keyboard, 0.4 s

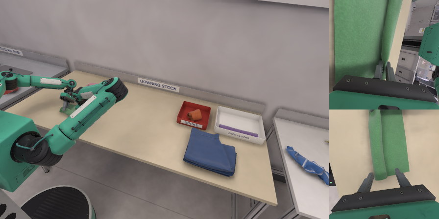R -513 835 961, -14 96 24, 29 -19 94, 64. L -699 874 1030, -4 61 -79, -19 -78 -59, 10. Base. Camera 901, 4 62 78, 100 -7 0

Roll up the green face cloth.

R> a2 f3 s2 i1 L> x3
